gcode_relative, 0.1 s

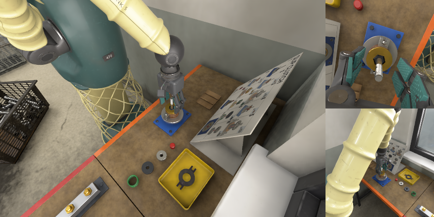R 599 23 117, 0 0 -100, -100 -3 0, 67. Base. Camera 874 -261 588, -47 40 -79, 71 70 -7

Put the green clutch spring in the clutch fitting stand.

G91 G1 X-0.3 Y-1.2 Z13.1
